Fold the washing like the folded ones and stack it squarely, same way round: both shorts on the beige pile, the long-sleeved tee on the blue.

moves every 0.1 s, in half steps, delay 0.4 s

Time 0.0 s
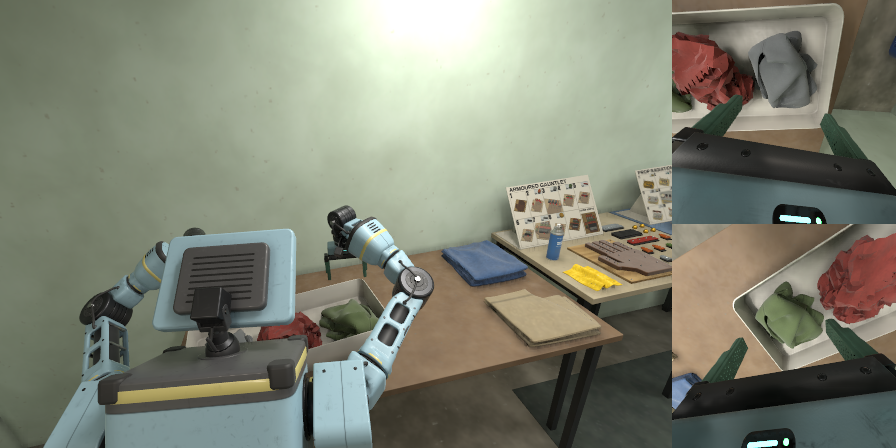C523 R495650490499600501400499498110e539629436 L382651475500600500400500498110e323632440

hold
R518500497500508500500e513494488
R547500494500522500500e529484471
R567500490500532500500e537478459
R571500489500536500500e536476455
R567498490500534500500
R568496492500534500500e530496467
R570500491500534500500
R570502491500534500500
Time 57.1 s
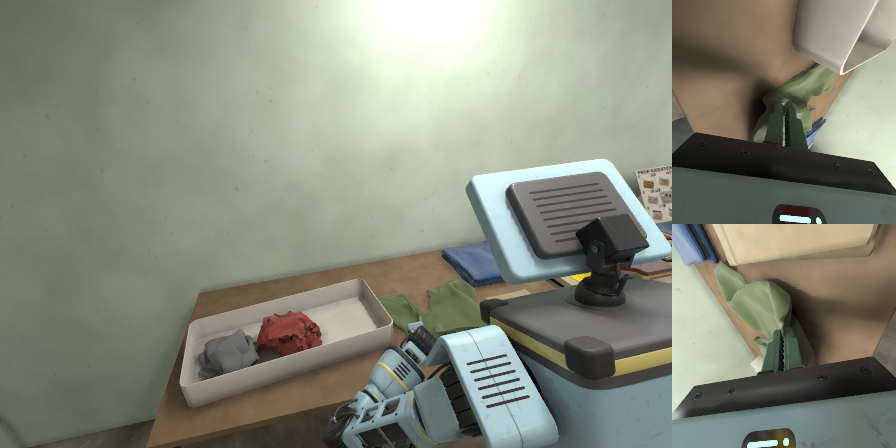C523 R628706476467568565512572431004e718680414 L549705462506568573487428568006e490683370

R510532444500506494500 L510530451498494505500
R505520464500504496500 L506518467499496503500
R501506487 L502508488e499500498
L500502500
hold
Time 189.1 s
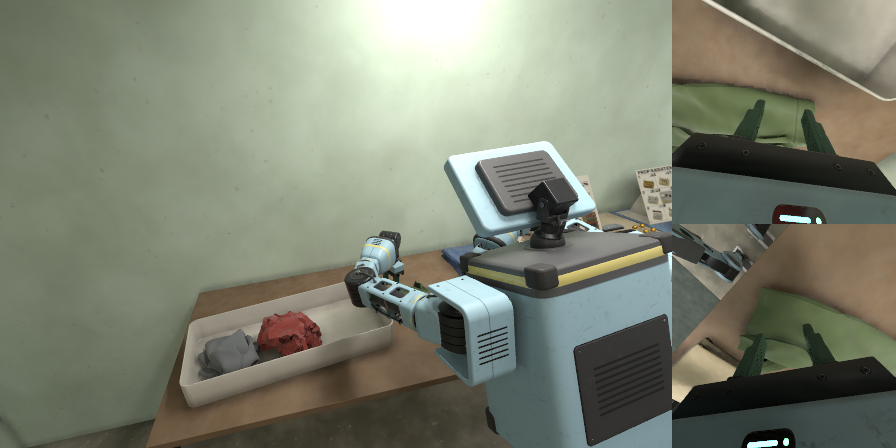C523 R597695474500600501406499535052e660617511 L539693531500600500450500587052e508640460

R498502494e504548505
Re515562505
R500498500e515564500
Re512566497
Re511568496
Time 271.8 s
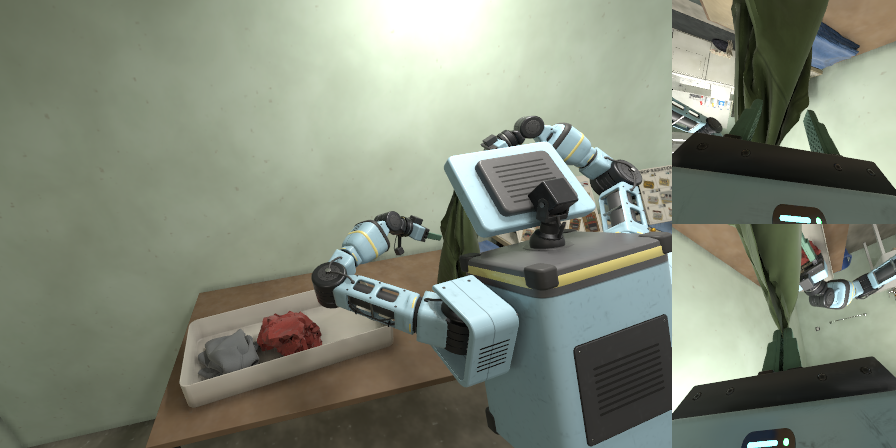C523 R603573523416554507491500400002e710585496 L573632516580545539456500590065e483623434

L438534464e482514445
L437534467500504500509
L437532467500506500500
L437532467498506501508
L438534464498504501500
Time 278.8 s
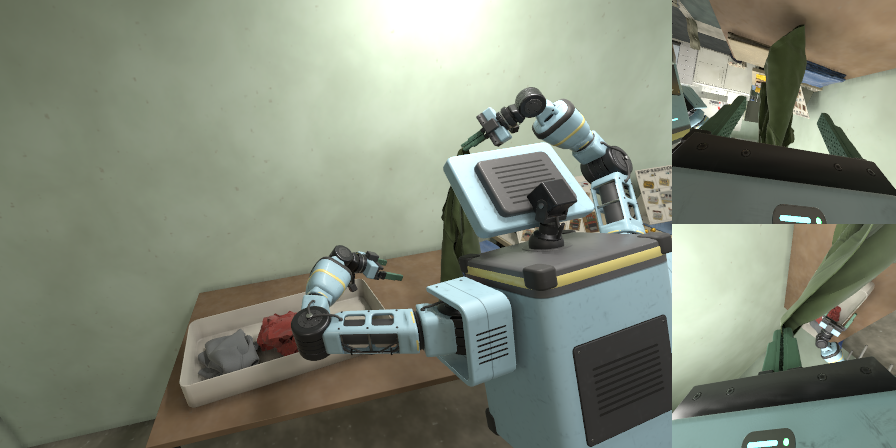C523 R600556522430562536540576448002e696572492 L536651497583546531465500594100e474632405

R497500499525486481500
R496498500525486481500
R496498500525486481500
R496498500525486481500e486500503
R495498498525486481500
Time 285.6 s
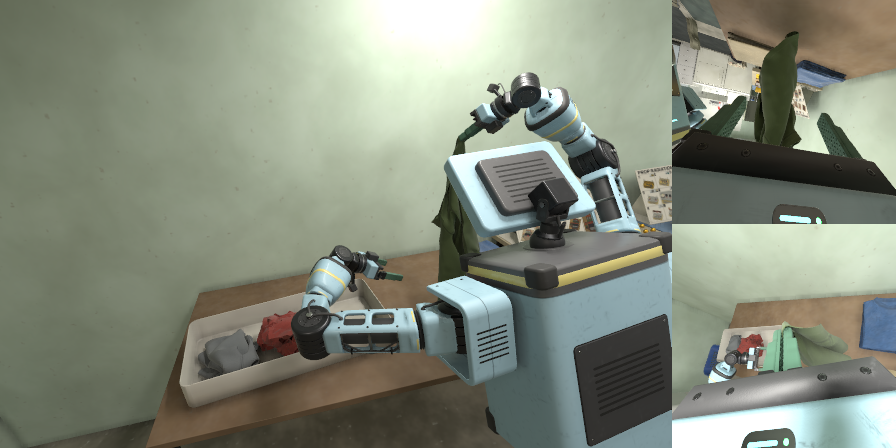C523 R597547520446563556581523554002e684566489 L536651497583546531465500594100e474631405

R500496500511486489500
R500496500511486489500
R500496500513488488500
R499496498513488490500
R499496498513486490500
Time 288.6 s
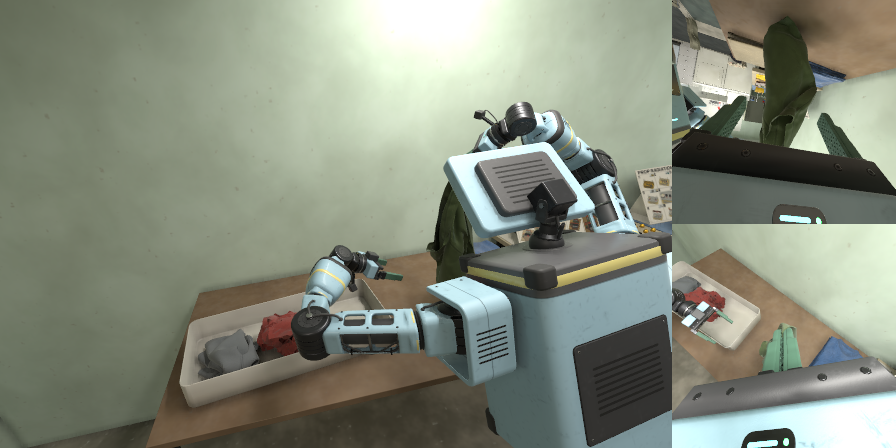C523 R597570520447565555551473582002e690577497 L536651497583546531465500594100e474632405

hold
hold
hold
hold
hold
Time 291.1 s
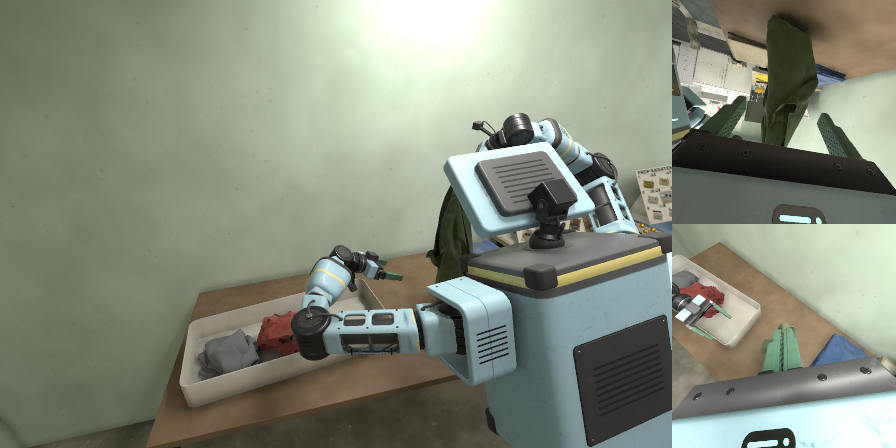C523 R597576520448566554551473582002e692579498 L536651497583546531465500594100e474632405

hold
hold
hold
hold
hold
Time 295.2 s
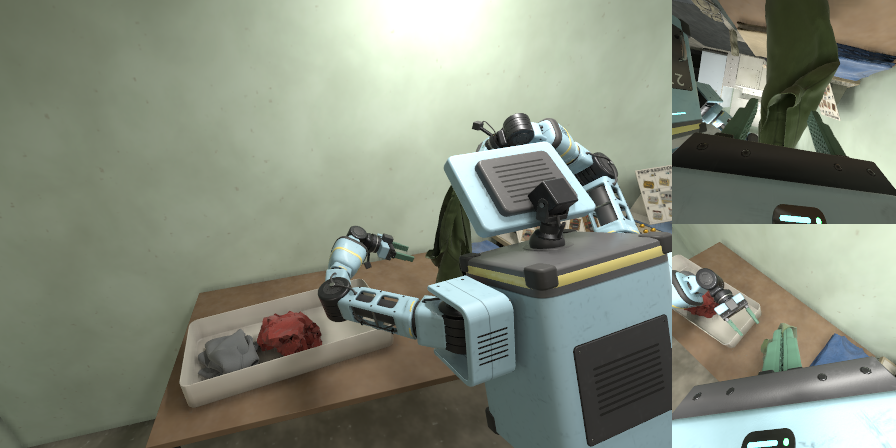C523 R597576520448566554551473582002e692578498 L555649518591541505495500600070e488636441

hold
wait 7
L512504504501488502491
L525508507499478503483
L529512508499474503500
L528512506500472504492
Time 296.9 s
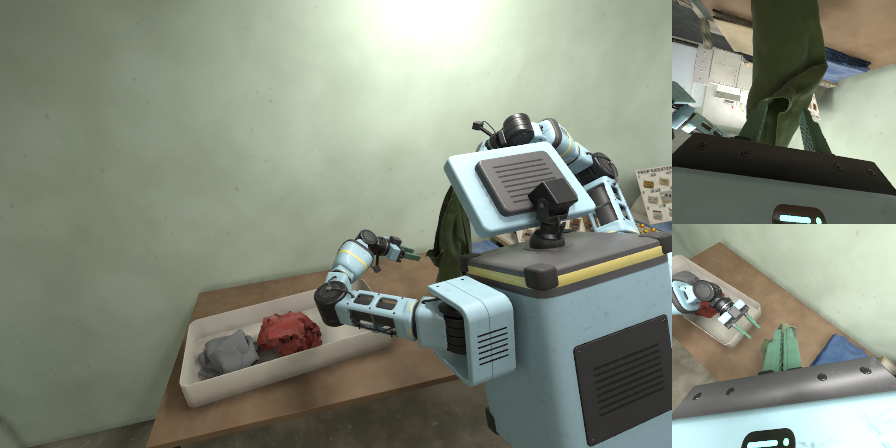C523 R597576520448566554551473582002e692578498 L562652520586544525472500596045e485636436

L525512507
L524514512
L525516514
L525514514
L524512512
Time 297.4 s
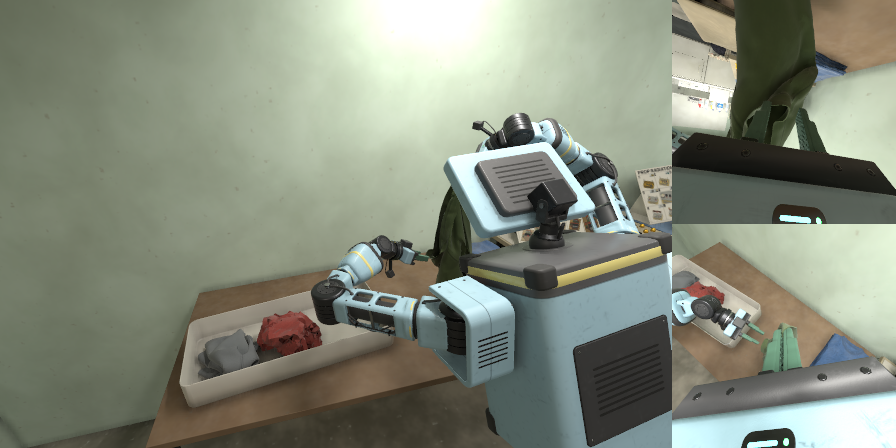C523 R597575519448566554551473582002e692579498 L569655521580545539456500590036e484632435

L524514512
L523514510
L514508507
L505502502
hold
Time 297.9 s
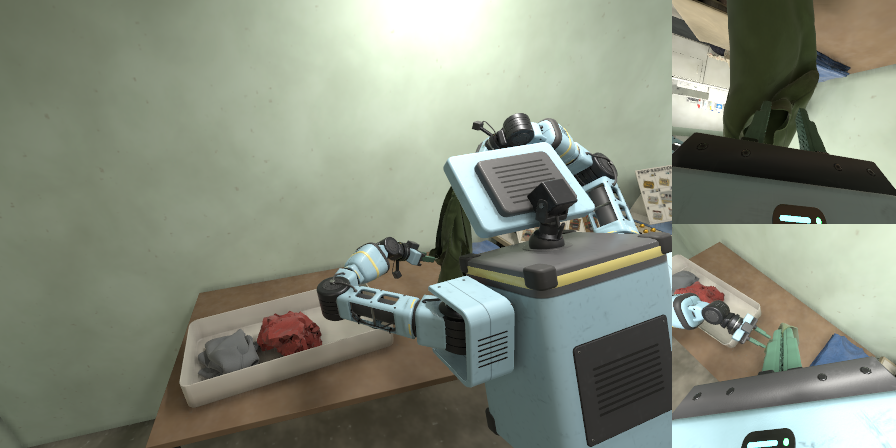C523 R597576520448566554551473582002e692579498 L576659525580545539456500590036e488634441

hold
hold
hold
hold
hold
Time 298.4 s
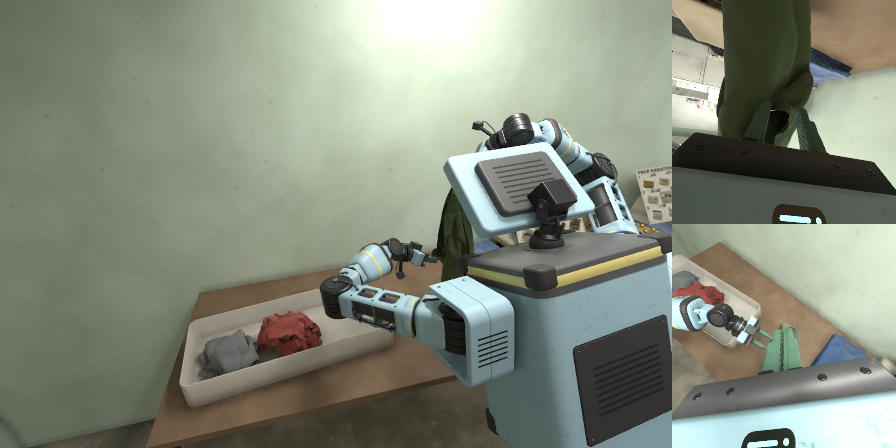C523 R597576520448566554551473582002e692579498 L578660526580545539456500590036e489635442

hold
hold
hold
hold
hold
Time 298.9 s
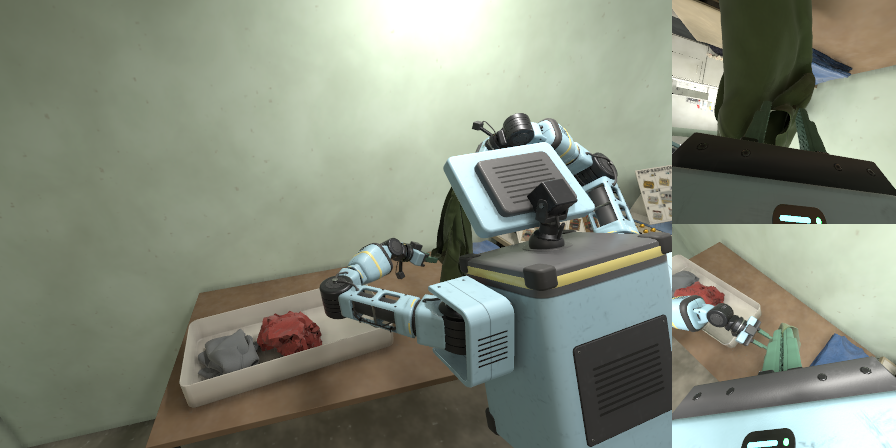C523 R597576520448566554551473582002e692579498 L578660526580545539456500590036e489635442

hold
hold
hold
hold
hold
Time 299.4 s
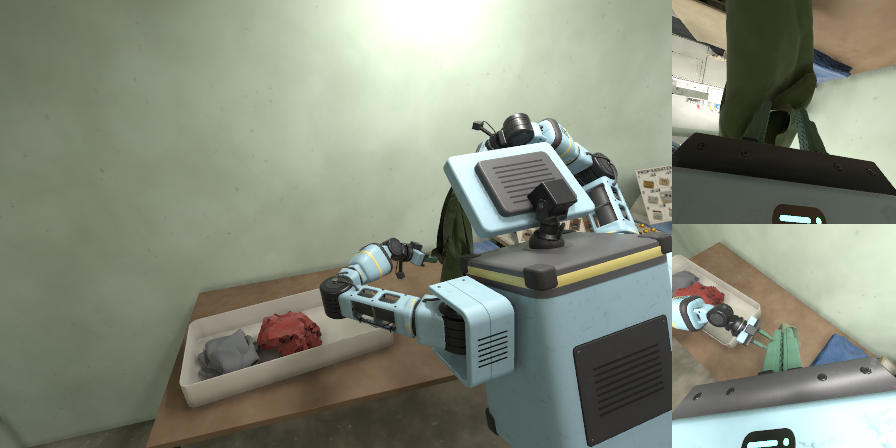C523 R597576520448566554551473582002e692579498 L578660526580545539456500590036e489635442

hold
hold
hold
hold
hold
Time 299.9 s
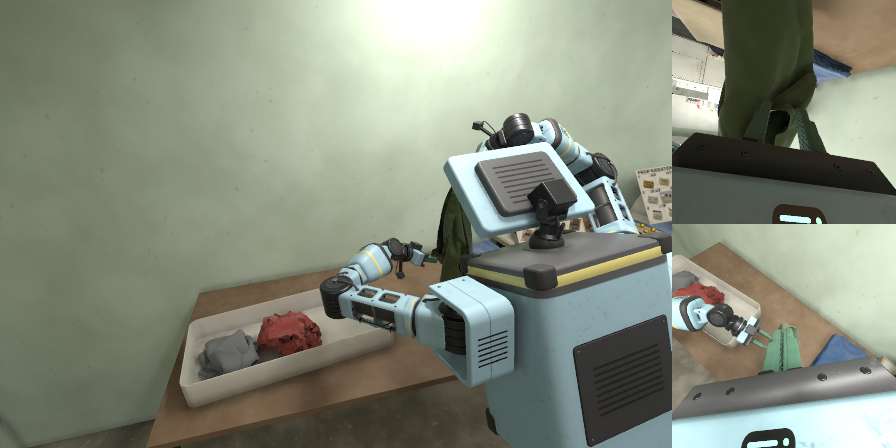C523 R597576520448566554551473582002e692579498 L578660526580545539456500590036e489635442

hold
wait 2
L496494500500500500497
L494486500500500500494
L492482501
L494482500
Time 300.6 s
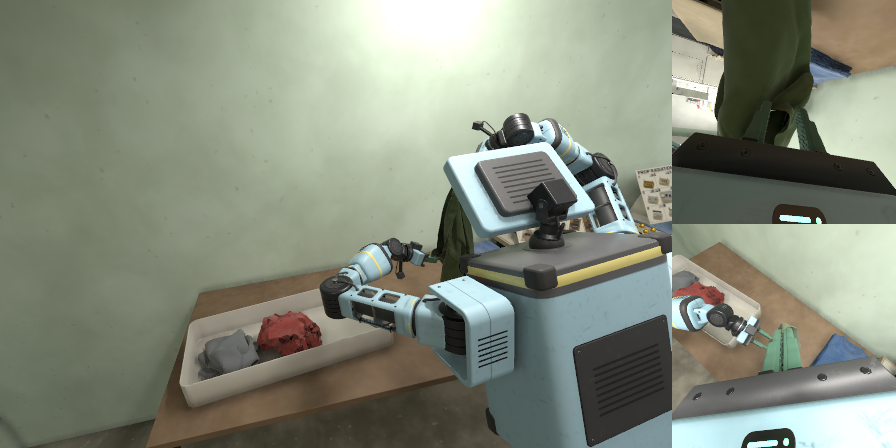C523 R597576520448566554551473582002e692579498 L578660526580545539456500590036e489635442

L503490501e501488504
L512498504
L516502507
L516502507
hold
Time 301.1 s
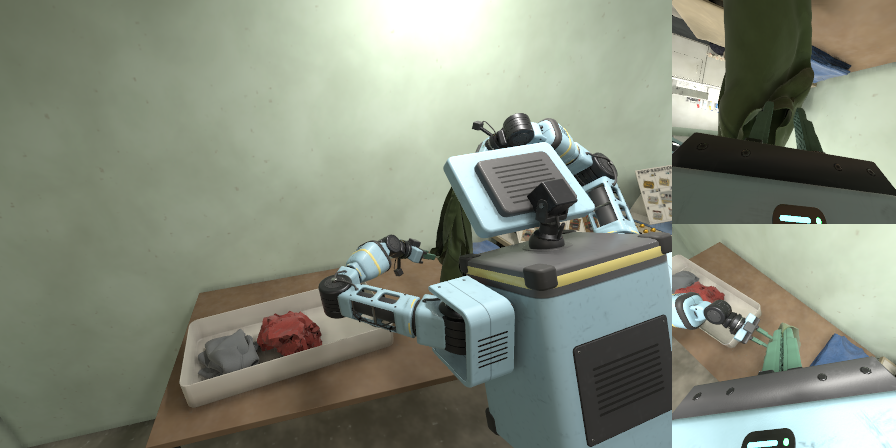C523 R597576520448566554551473582002e692579498 L577656526580545539456500590030e488633442

L503500501
hold
hold
hold
hold
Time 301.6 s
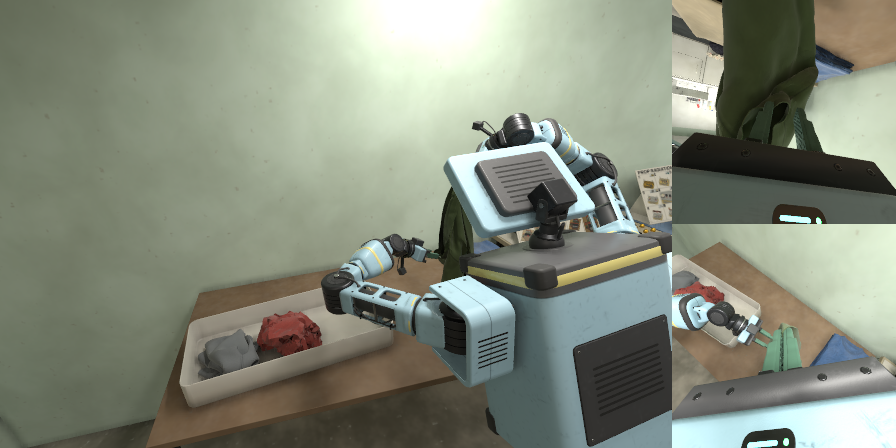C523 R597576520448566554551473582002e692579498 L580656527580545539456500590030e490632444

hold
hold
hold
hold
hold
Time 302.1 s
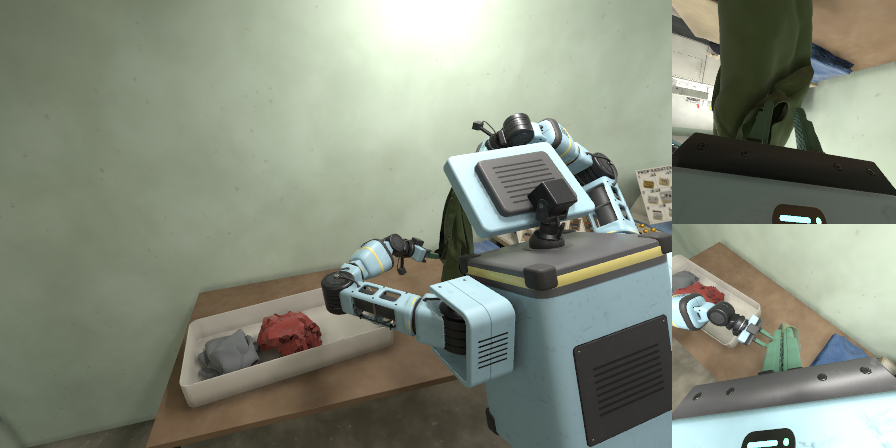C523 R597576520448566554551473582002e692579498 L580656527580545539456500590030e490632444

hold
hold
hold
hold
hold
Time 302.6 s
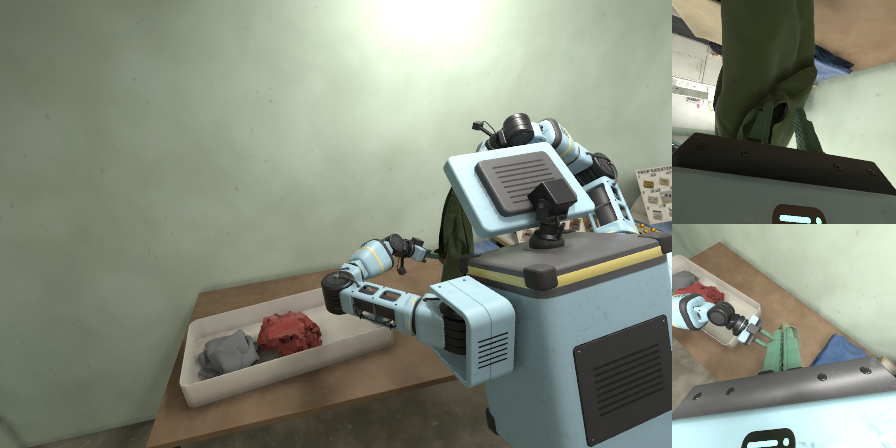C523 R597576520448566554551473582002e692579498 L580656527580545539456500590030e490632444

hold
hold
hold
hold
hold
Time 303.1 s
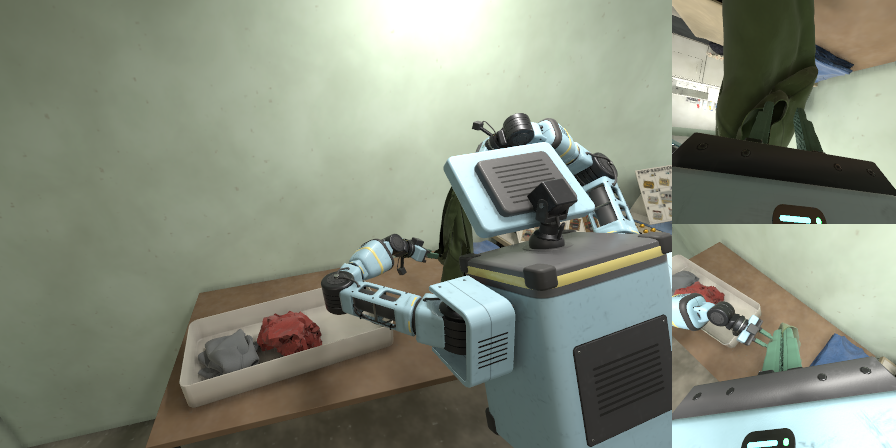C523 R597576520448566554551473582002e692579498 L580656527580545539456500590030e490632444

hold
hold
hold
hold
hold
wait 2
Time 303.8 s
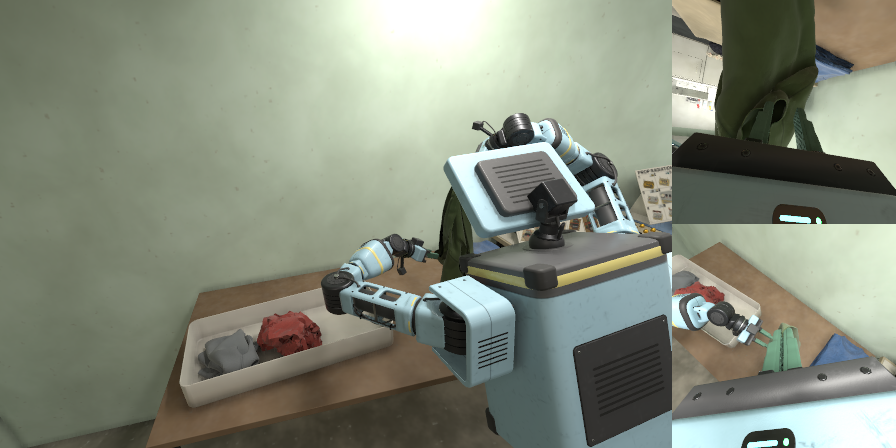C523 R597576520448566554551473582002e692579498 L580656527580545539456500590030e490632444

hold
hold
hold
hold
hold
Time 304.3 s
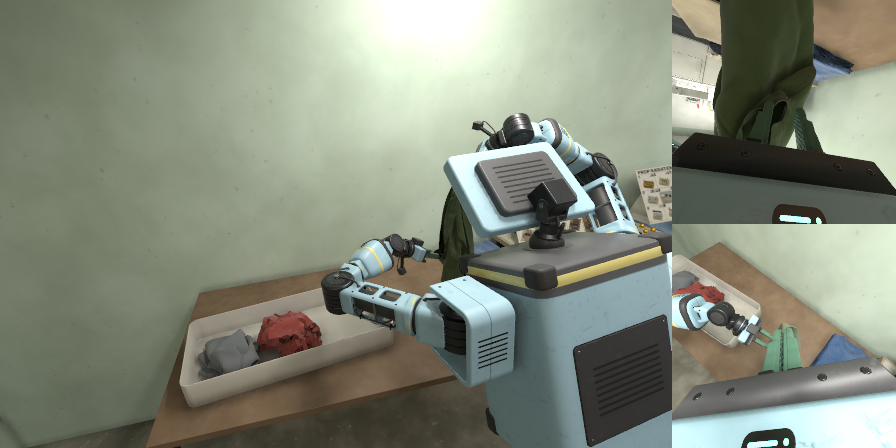C523 R597576520448566554551473582002e692579498 L580656527580545539456500590030e490632444

L499500498501500502510
L488498487509504505500
L476494477518510508520
L470494473521512509500
L470494473522512511509
L470494473522512511500
L471494475522514511505
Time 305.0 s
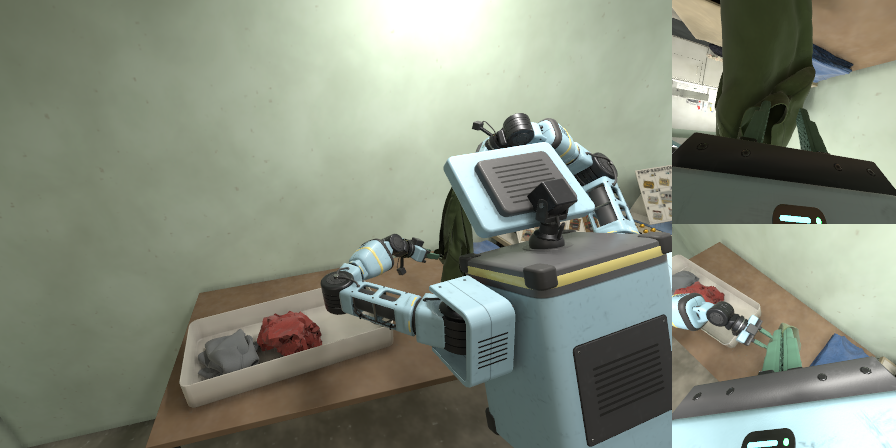C523 R597576520448566554551474582002e692579498 L578656525580546539458495591047e488633441

L483498483522514511500e490502480
L495498493524514512505
L500500500524514512500
L501502502524514512505
L501500502524514512500
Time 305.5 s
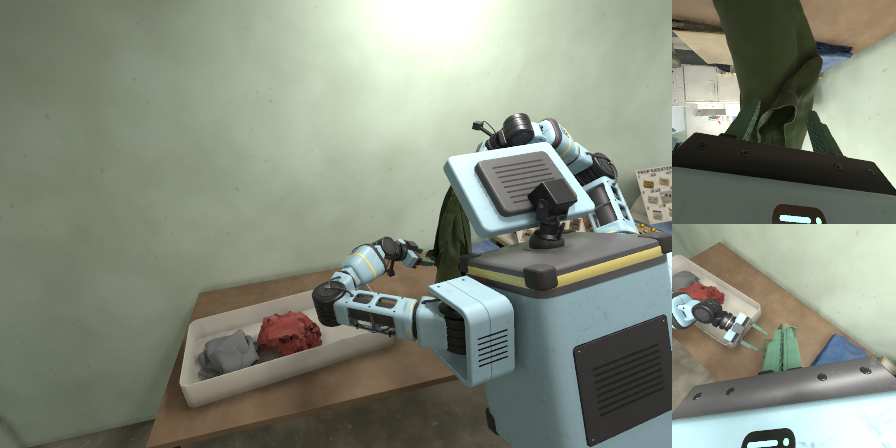C523 R597576520448566554551473582002e692579498 L570654519580545539470473592065e483635434

L500498500524514512500
hold
L500500500505502502500
hold
hold
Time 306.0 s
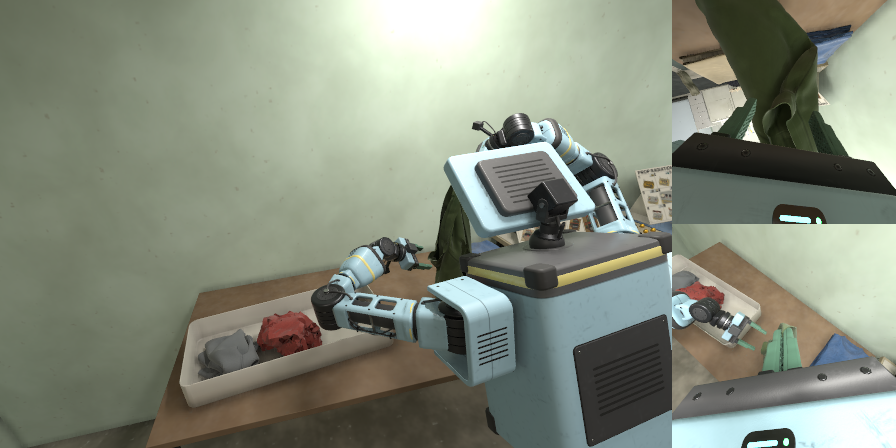C523 R597576520448566554551473582002e692578498 L570654519580545539487450586075e484637434

hold
hold
hold
hold
hold
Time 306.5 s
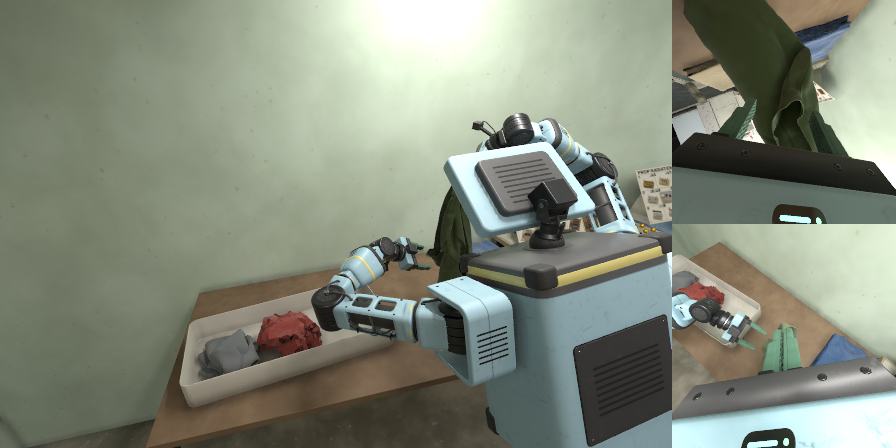C523 R597576520448566554551473582002e692578498 L570654519580545539490446583075e484637434

hold
L510506504
L519512510
L524514512
L524514512e510498520
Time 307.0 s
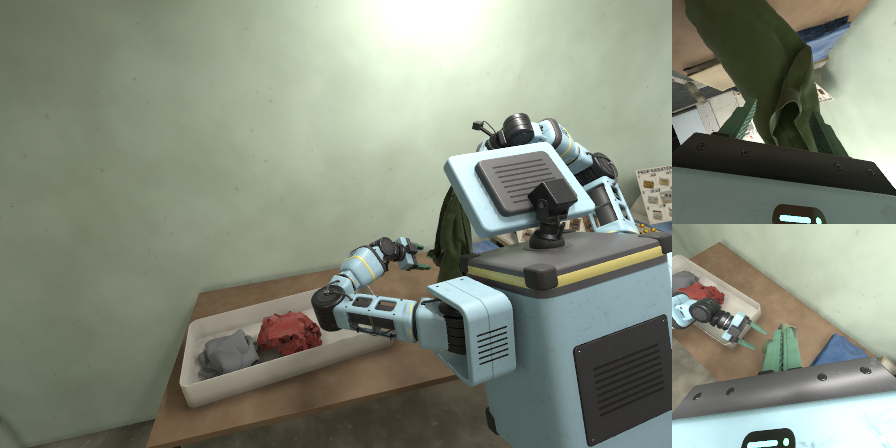C523 R597576520448566554551473582002e692578498 L570654519580545539489446583075e484637433

L524514512
L524514512
L522512513
L522514511
L513508506
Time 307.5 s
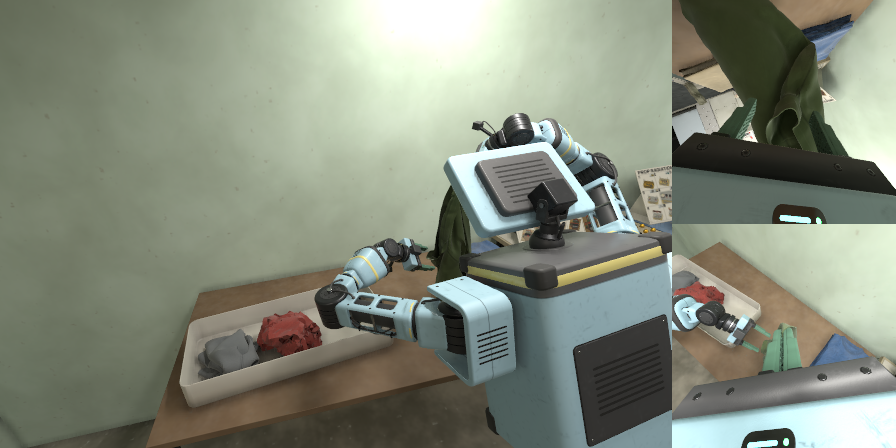C523 R597576520448566554551474582002e692579498 L575658521580545539490446584075e486638438

L505502502
hold
hold
hold
hold
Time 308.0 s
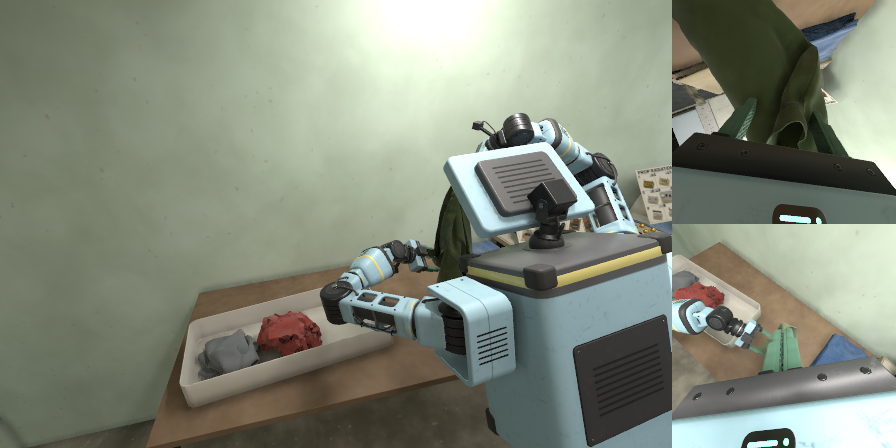C523 R597576520448566554551473582002e692579498 L580660524580545539489446584075e489639442

hold
hold
hold
hold
hold
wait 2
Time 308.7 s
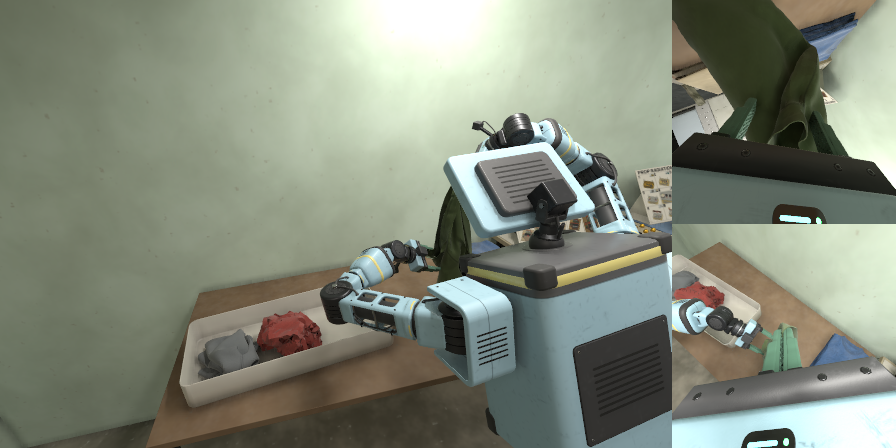C523 R597576520448566554551473582002e692579498 L580660524580545539489446583075e489639442

hold
hold
hold
hold
L500500500500500500490
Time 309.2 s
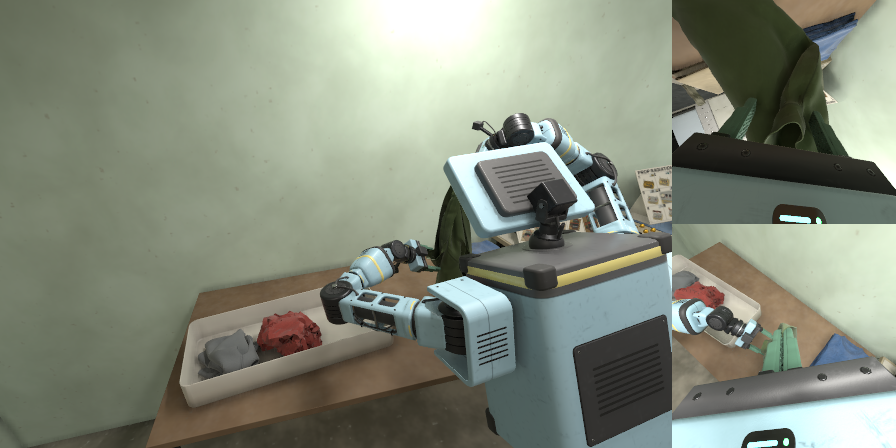C523 R597576520448566554551473582002e692579498 L580660524580545539489446583075e489639442

L501498502500500500480
L500498504
hold
L501498502
hold
L500500500500500500487
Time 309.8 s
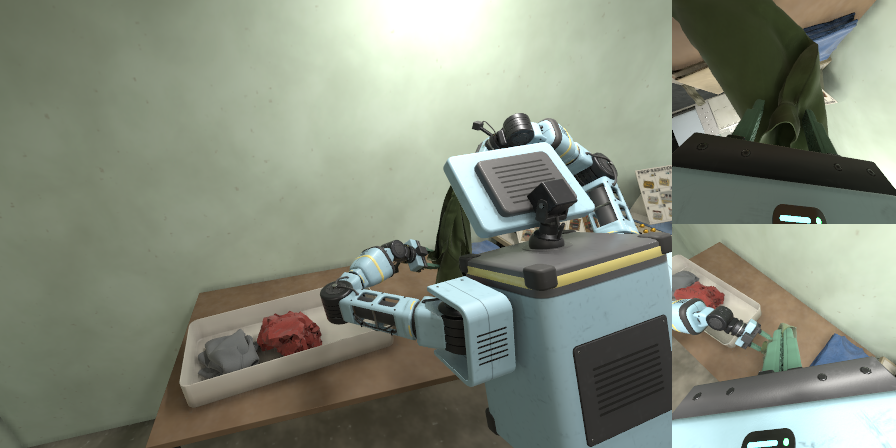C523 R597576520448566554551473582002e692579498 L580660524580545539489446583055e489639442

hold
L499500498
hold
hold
hold
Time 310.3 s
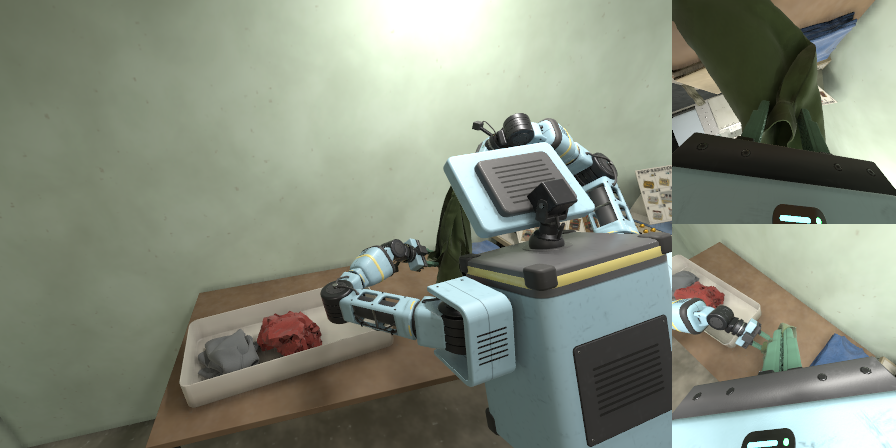C523 R597576520448566554551473582002e692579498 L580660525580545539489446583042e489639442

hold
hold
hold
hold
hold
hold
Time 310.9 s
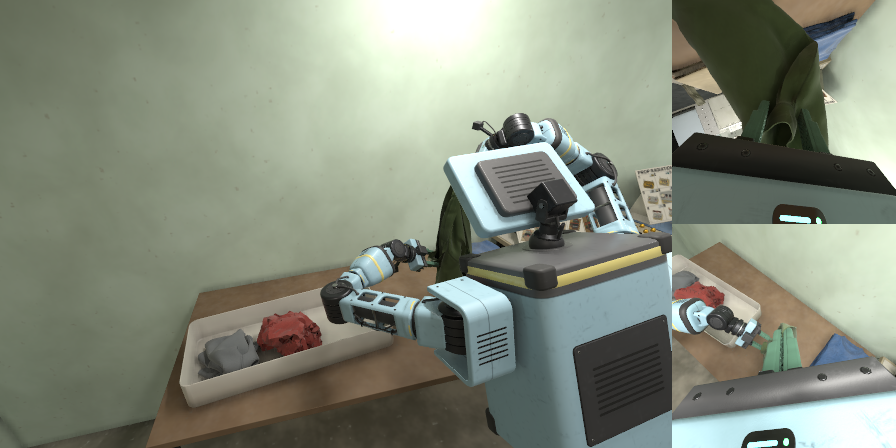C523 R597576520448566554551473582002e692579498 L580660524580545539489446583042e489639442

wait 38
L500500500500500500490
L500500500500500500490
L500500500500500500490
L500500500500500500496
hold
hold
L500500500500500500490
L500500500500500500490
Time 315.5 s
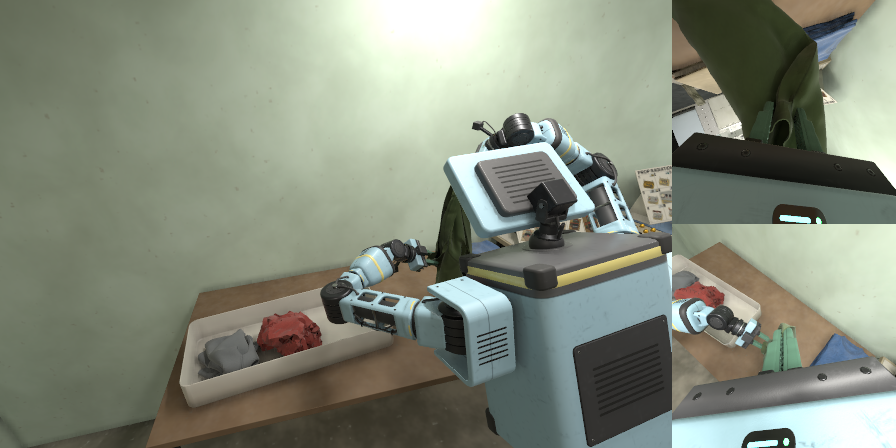C523 R597576520448566554551473582002e692579498 L580660524580545539489446583028e489639442

L500500500500500500496
hold
hold
hold
L502500499500500500493
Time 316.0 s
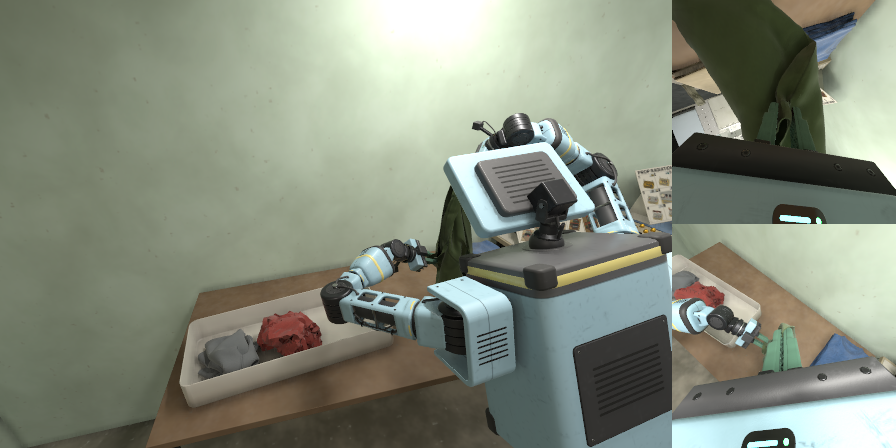C523 R597576520448566554551473582002e692579498 L580660524580545539489446583014e489639442

L502500499500500500493
hold
hold
hold
hold
hold
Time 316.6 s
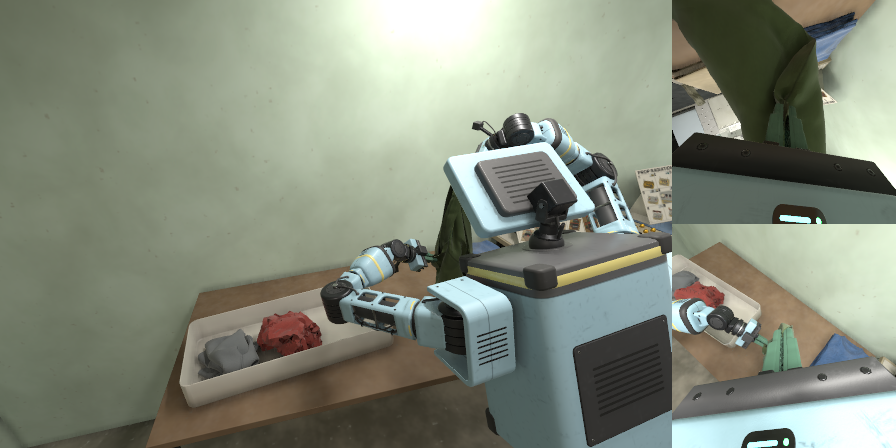C523 R597576520448566554551473582002e692579498 L580660524580545539489446584005e489639442

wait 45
R513494501497506503500 L477472492497494503500
R527490504491512510500 L457442485493486505500
R534488504490514513500 L448428482493482505500e470438463
R534490504489514511500 L449436482493482505500
R533490506489514511500 L446436485494482507500
R531490507487514512500 L446438485493484505500
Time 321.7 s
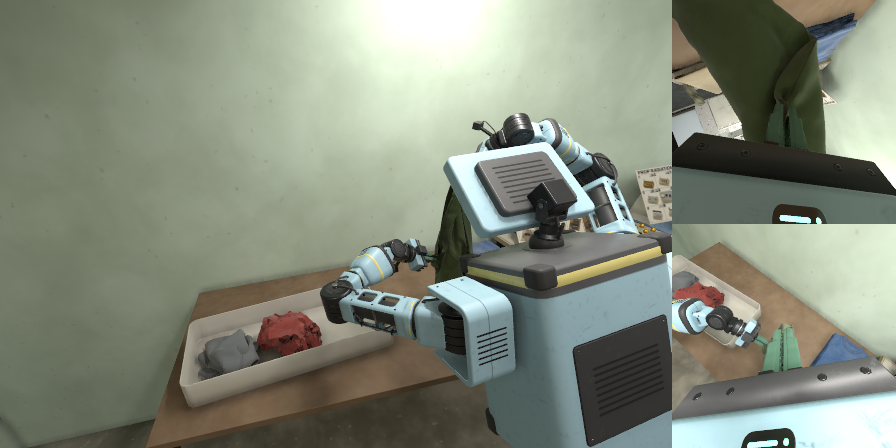C523 R599575520448566554554476581002e694579498 L577656524578547541487447584005e486634439

R530490505487514512500 L446436485493484505500
R532490504489514511500 L448438484493484505500
R532490504489514511500 L448434484494482507500e489458468
R533492508489514511500e527502491 L453432484494482507500
R534504510487516512500 L470428484497484510500
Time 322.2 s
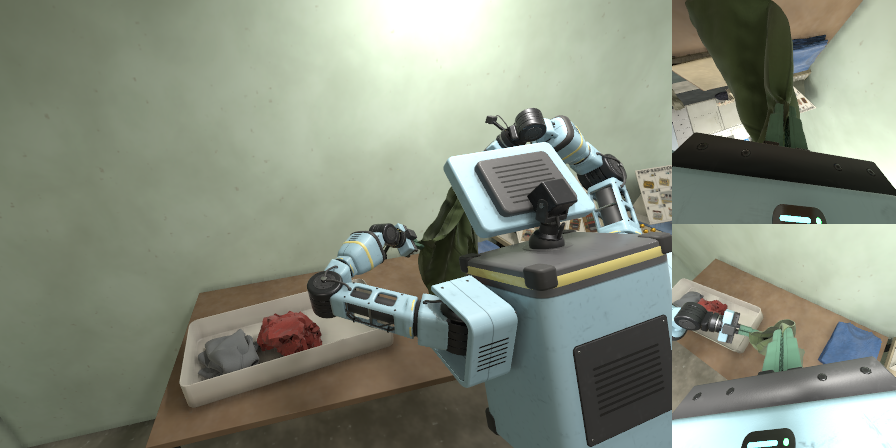C523 R607573521448566553565491575002e700580497 L563638519568553550476451584005e481622429

R535516512487516512500 L486424482500486515500
R535524516485516510500 L494424479500486517500
R535520516485516510500 L494422481500486517500
R534522514487516510500 L494424481500486517500e515446500
R533522513487516510500e530520494 L493422483502486516500
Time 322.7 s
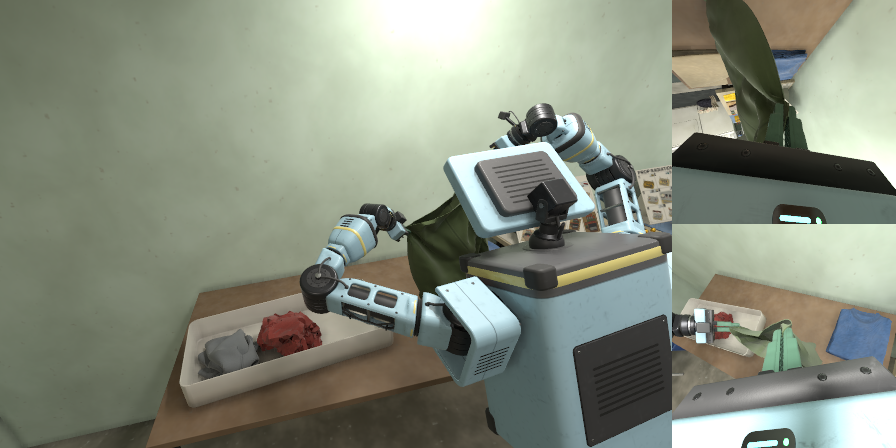C523 R616572523448567553575506565002e707583496 L552620515556560558466452581005e479610423

R535522512485518510500 L493420483502488516500
R535518512486518512500 L495416483503488518500
R534524514485516510500 L494422481501486519500
R531522513487514510500 L495428483500486517500e526444500
R520512507491510506500 L497454488
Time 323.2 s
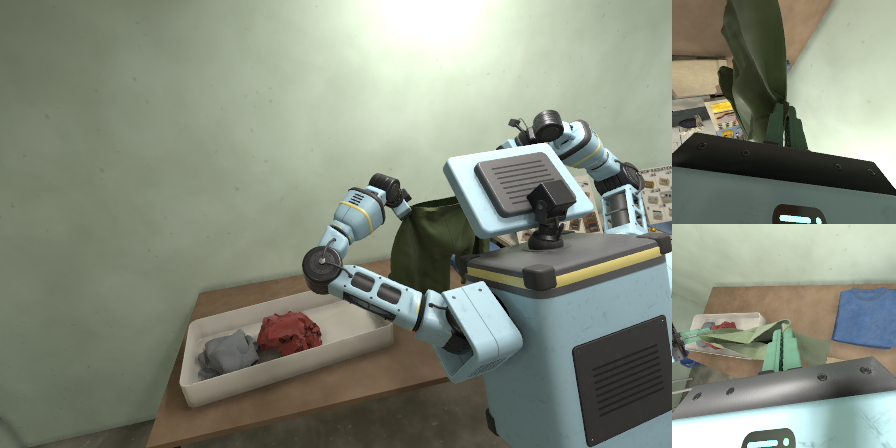C523 R625578527449569552583522552002e715588495 L550599510538566565464446576005e484596424

hold
L498504501500498500500
R498498501 L498500501
hold
hold
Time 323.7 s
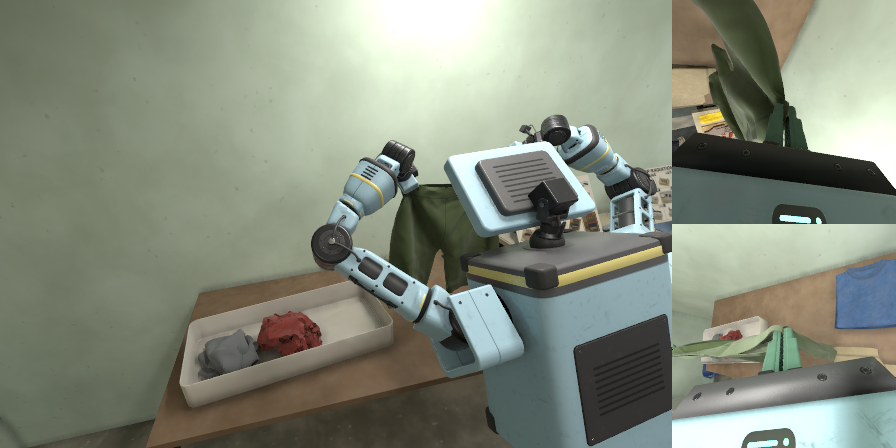C523 R633583530450570551586534538002e721592493 L549582505523570568464441572005e489586424

hold
hold
hold
R502500499
hold
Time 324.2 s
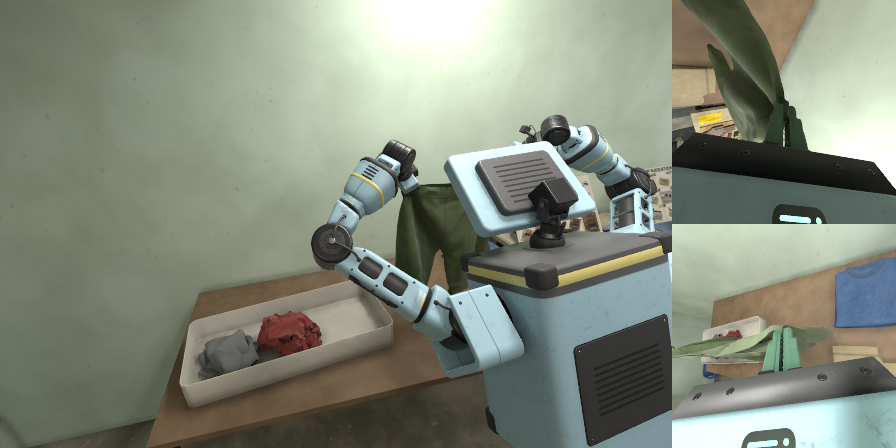C523 R633583530450570551586533538002e720592493 L549583505522570568464441572005e489586424

hold
hold
hold
B497502499
B488507496
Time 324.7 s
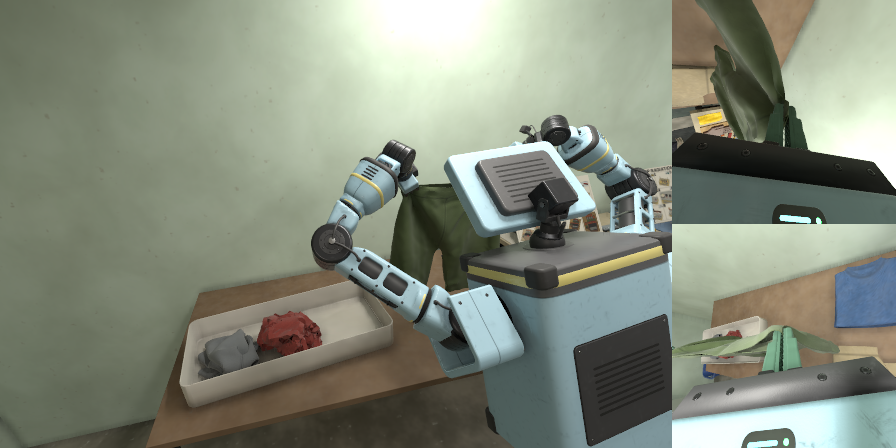C523 R633583530450570551586533538002e721592493 L549583506522570568464441572005e489586424

B475515491
B463522486
B455527483
B450530482
B449531481
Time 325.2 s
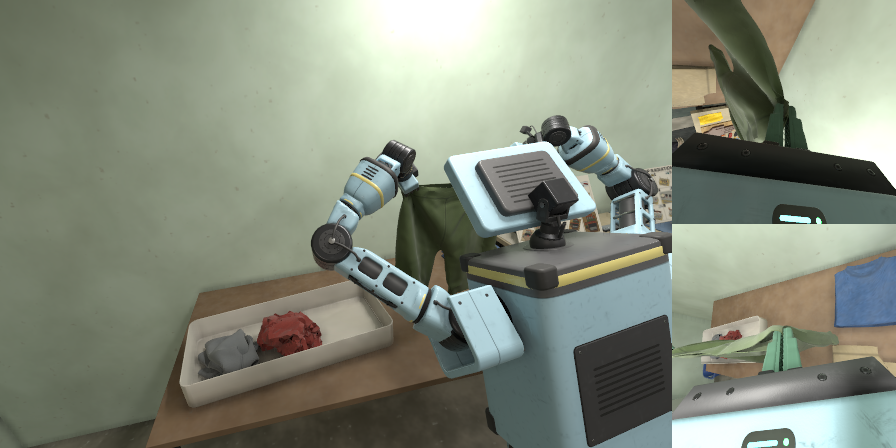C523 R633584528451571550586534537002e720592487 L549583504523570568465441573005e488586420

B452530482
B459526485
B468520488
R503502507500500500500 B480512492
hold
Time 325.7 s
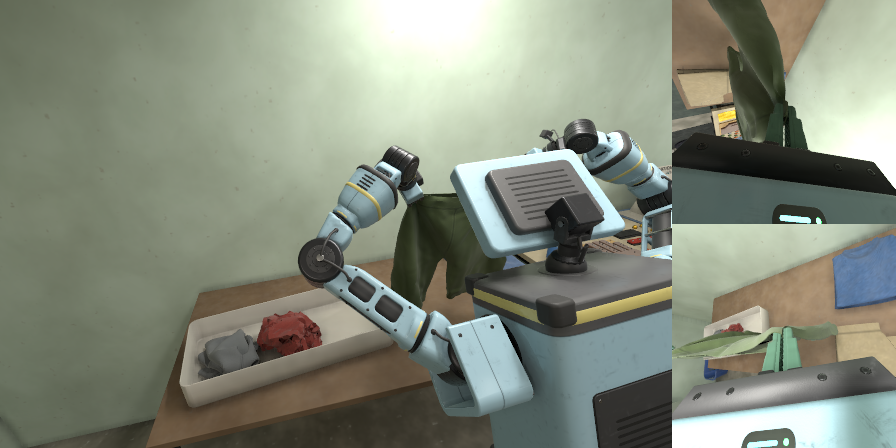C523 R633583497454570554589533532002e718592451 L548583479527570567469441574005e481586400

R504504511
hold
hold
hold
hold
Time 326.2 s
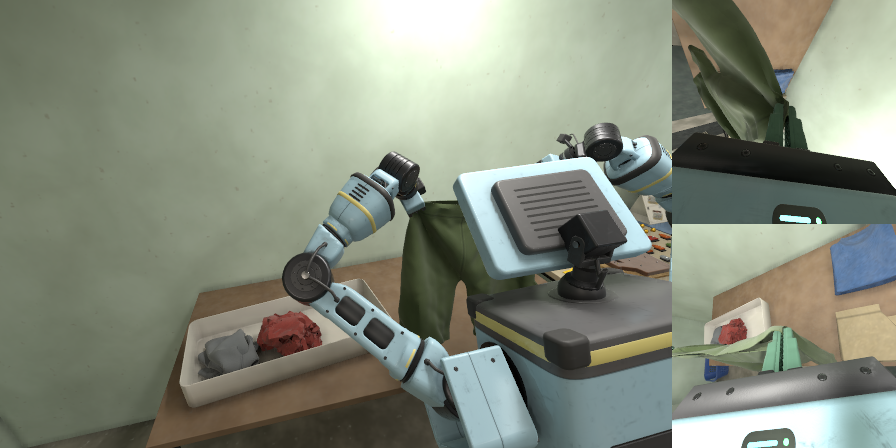C523 R632583482456570556590533529002e716592437 L546583466529569566471441575005e478586393

hold
hold
hold
hold
hold
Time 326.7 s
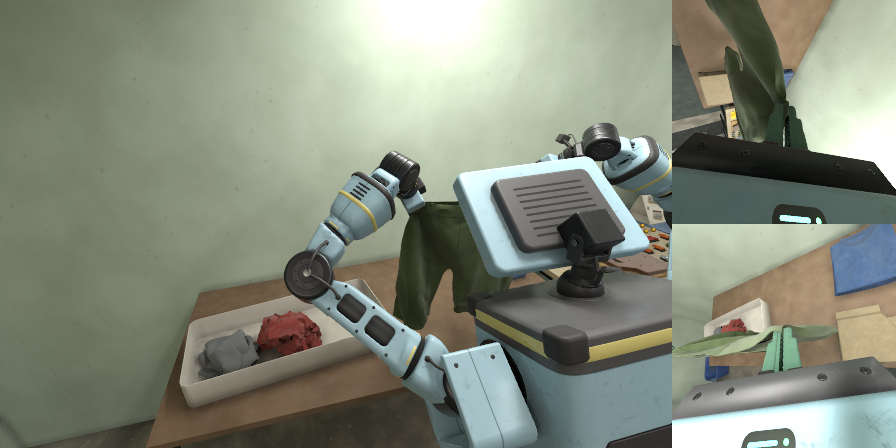C523 R632583483456570556590533529002e716592438 L546583467529570566471441575005e478586393

hold
hold
hold
hold
hold
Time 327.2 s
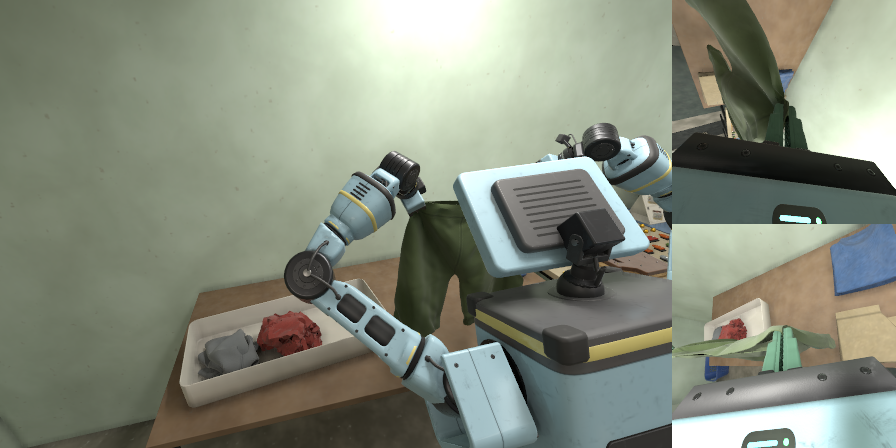C523 R632583483456570556590533529002e716592438 L547583468529570566472441575005e478586393

hold
hold
hold
hold
hold
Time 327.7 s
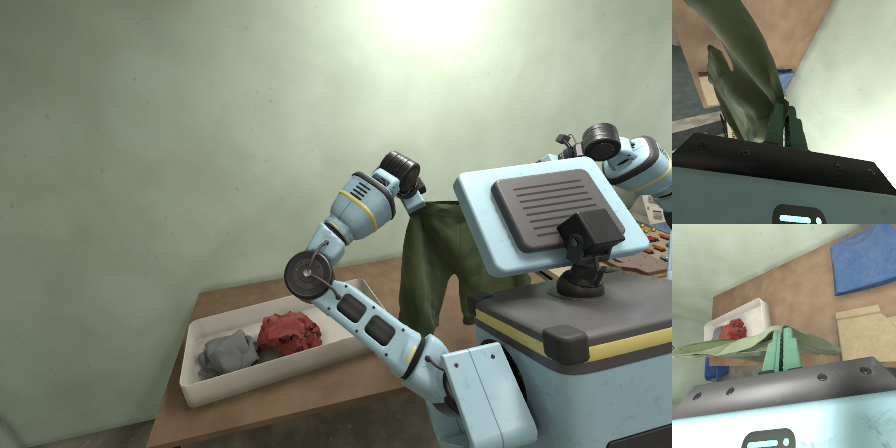C523 R632583483456570556590533529002e716592438 L547583468529570566472441575005e478586393

hold
hold
hold
hold
hold
